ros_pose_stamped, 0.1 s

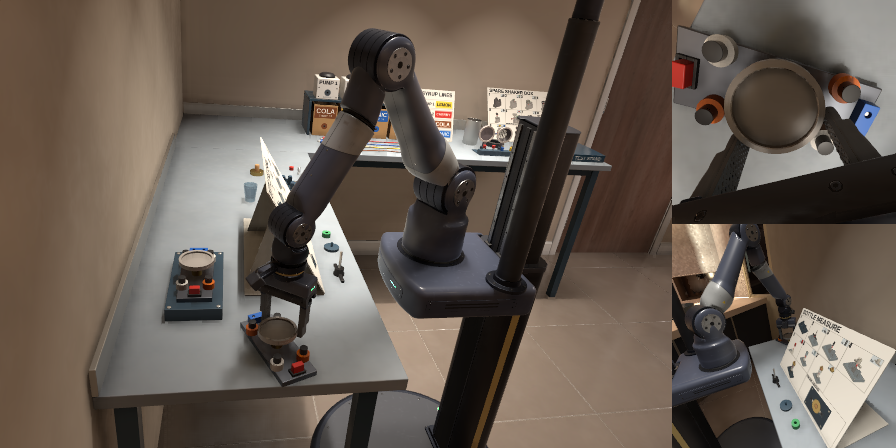R 432 172 51, 1 0 -100, 82 -58 1, 73. Base. Camera 554 989 676, -22 -88 -43, -98 19 11
pose: {position: {x: 0.4318, y: 0.1715, z: 0.0508}, orientation: {x: 0.888, y: 0.460, z: 0.001, w: 0.003}}
gripper: {position: 0.0725}
base: {forward: 0.0000, left: 0.0000, turn_left: 0.000}

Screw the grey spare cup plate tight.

pose: {position: {x: 0.4320, y: 0.1715, z: 0.0513}, orientation: {x: 0.900, y: 0.437, z: 0.001, w: 0.003}}
gripper: {position: 0.0670}
base: {forward: 0.0001, left: -0.0001, turn_left: 0.000}
